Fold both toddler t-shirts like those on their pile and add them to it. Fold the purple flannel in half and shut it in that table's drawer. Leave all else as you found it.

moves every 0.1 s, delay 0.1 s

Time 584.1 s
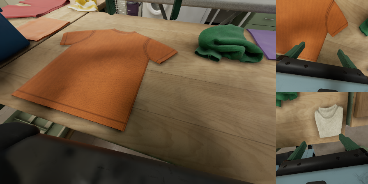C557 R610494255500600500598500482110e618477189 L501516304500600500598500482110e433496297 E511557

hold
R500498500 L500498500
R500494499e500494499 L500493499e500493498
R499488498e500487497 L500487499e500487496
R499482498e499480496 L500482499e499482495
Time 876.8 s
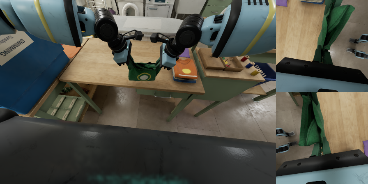C557 R521582339468591525509477597008e602517284 L493580341536592517491522403008e406512299 E506557

R498487473491500501500 L496486473491500501500e493495495
R497488474493500501500 L497486475493500500500e493492494
R497495470493500500500 L497493472493500501500
R497494468495500500500 L497493470495500501500
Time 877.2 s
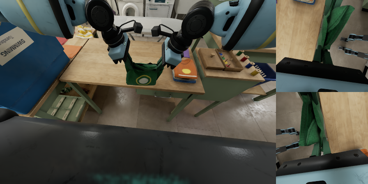C557 R520575328467593513509490599008e604513281 L492573330535594506491510401008e403510297 E506557

R497495468495500500500 L496494468496500500500
R497495469495500500500 L496494469495500500500e493494493
R497496473496500501500 L497496473495500501500
R498497479497500501500 L498499479
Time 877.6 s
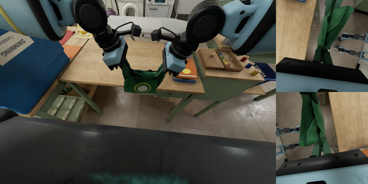C557 R519573314467594506509497600008e607511279 L490570316534594499491503400008e399507294 E506557

R500498488e501496497 L499500488498500500500
R500500496e499497499
R500501500499500500500e499499500
L500500500
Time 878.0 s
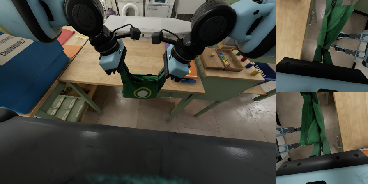C557 R519571308466594504510499600008e608509277 L490569310534594497491500400008e398506292 E506557

hold
hold
hold
hold
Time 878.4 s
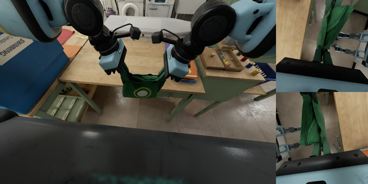C557 R519571308466594504510500600008e608509277 L490569310534594497491500400008e398506292 E506557

hold
hold
hold
hold
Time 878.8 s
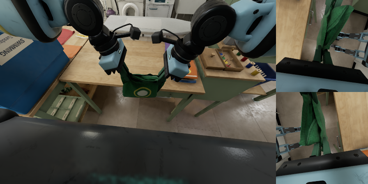C557 R519571308466594504510500600008e608509277 L490569310534594497491500400008e398506292 E506557

B501500500
B503497500
B506493500
B511489500
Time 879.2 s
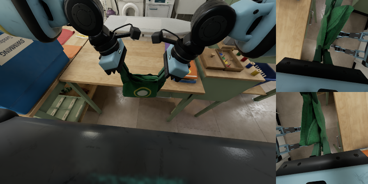C557 R519571308466594504510500600008e608509277 L490569310534594497491500400008e398506293 E506557

B515485500
B518480500
B522477500
B525474499
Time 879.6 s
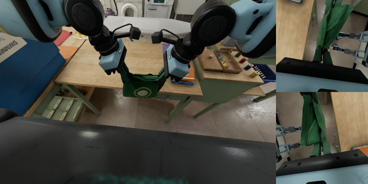C557 R519571308466594504510500600008e608509277 L490569310534594497491500400008e398506292 E506557

B527471499
B530468500
B532466500
B533464500
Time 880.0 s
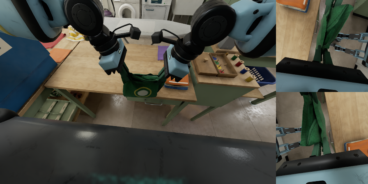C557 R519571308466594504510500600008e608509277 L490569310534594497491500400008e398506293 E506557

B535463500
B536462500
B536462499
B535463499
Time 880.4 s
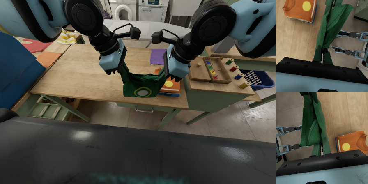C557 R519571308466594504510500600008e608509277 L490569310534594497491500400008e398506292 E506557

B534464500
B533464500
L500500500 B532466500
B530469499
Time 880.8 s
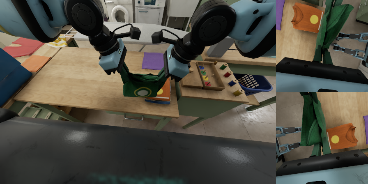C557 R519571308466594504510500600008e608509277 L490569310534594497491500400008e398506292 E506557

B528471499
B525474500
B521477500
B518481500
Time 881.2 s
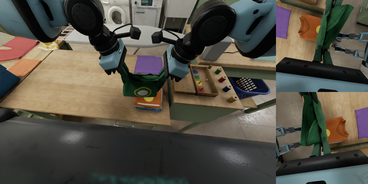C558 R519571308466594504510500600008e608509277 L490569310534594496491500400008e398506292 E506557

B514485500
B511489500
B507493500
hold
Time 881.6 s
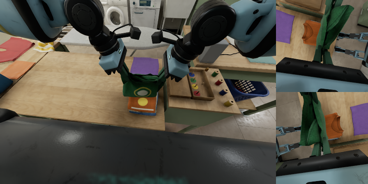C558 R519571308466594504510500600008e608509277 L490569310534594496491499400008e397506292 E506557

hold
hold
hold
hold
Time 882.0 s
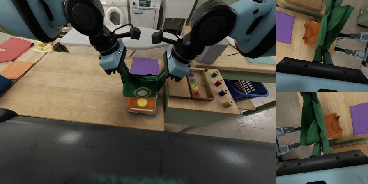C557 R519571308466594504510500600008e608509277 L490569310534594497491500400008e398506293 E506557

hold
hold
hold
hold
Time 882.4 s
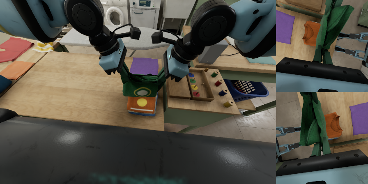C557 R519571308466594504510500600008e608509277 L490569310534594497491500400008e398506292 E506557

hold
hold
hold
R500500499499500500500 L500500499499500500500
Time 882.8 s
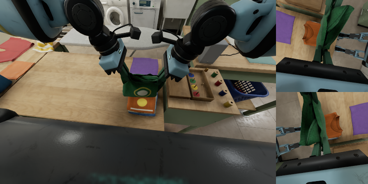C557 R519571308466594504510500600008e608509277 L490569310534594497491500400008e398506292 E506557

R501502495496500500500 L500501495496500500500
R502504490493500501500 L501502491493500501500
R502506485491500501500 L501504488491500501500
R502507482490499501500 L502505486490500501500
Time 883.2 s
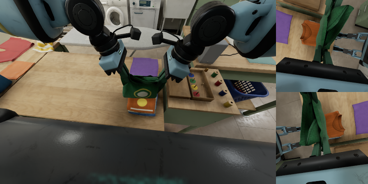C557 R519572306466594499510505599008e609510277 L490570308533594492491494401008e398507293 E506557

R501508483489499501500 L501506485490500501497
R500508484489500501500 L500507485490500501500
R499509485490500501500 L499509485489500501500
R499510485490500501500e499507503 L498509485489500501500e501506503
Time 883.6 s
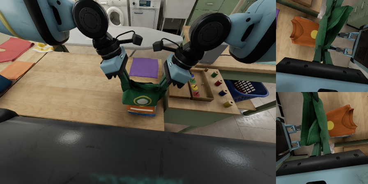C557 R519575298464592484509520598008e610515278 L491572302532592478491480402008e399510295 E506557

R499510486491500500500 L498509487491500501500e499505502
R499507489492500500500 L498506490493500501500
R499504494495500500497 L498504494495500500500
hold
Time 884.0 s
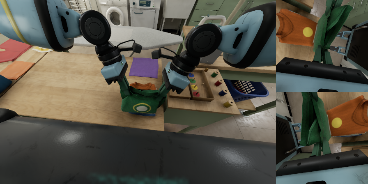C557 R519579292464589472509533594008e609517279 L490576296531589466492467406008e399513296 E506557

hold
hold
hold
hold
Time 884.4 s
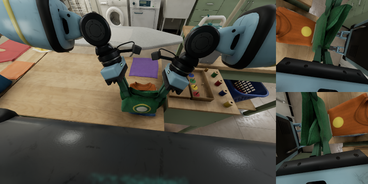C557 R519580292464589471509534594008e609518280 L490576296531588465492465407008e399514296 E506557

hold
hold
hold
hold
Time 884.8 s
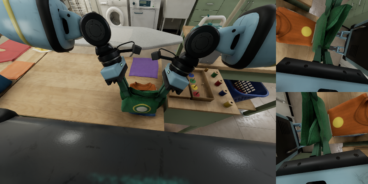C557 R519580292464589471509534594008e609518280 L490576296531588465492465407008e399514296 E506557

hold
hold
hold
hold
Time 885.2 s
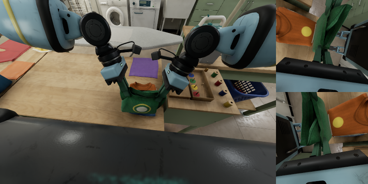C557 R519580292464589471509534594008e609518280 L490576296531588465492466407008e399514296 E506557

R501501501 L502501501
R502503502 L503503503
R504505504 L504505505
R504506506 L504506506
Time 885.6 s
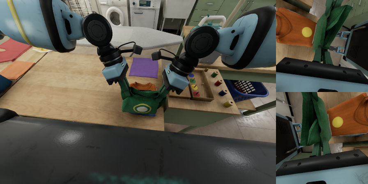C557 R520581293464589471509534594008e609518280 L490577297531588465492466406008e400514297 E506557

R502506509498500501500 L503506508498500500500
R501505511497500501500 L502505510497500500500
R501505513496500500500 L501505512496500501500
R501505514495500500500 L501505514495500501500
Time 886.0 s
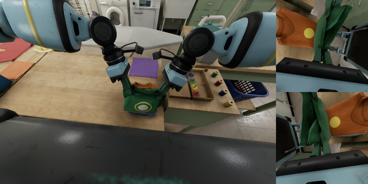C557 R521583297463588469508537593008e609521280 L492580301531587462492463408008e402517299 E506557

R500506514495500501500 L502506515495500500500
R500506514495500501500 L502507515495500500500
R501507513495500500500 L501508515495500501500e511507506
R502507513494500500500 L501508514494500501500
